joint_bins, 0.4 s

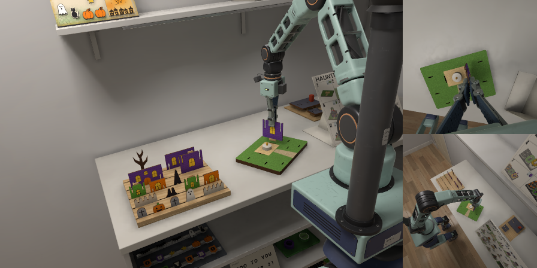R joints 15 32 6 100 -4 49 -34, 525 -90 118, 0 0 -100, 45 -89 0, 3. Torso joints 388. Base. Camera -417 605 650, 83 -33 -44, -41 -91 -10

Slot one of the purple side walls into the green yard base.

128 130 128 128 127 127 128 0 128 128 128 128
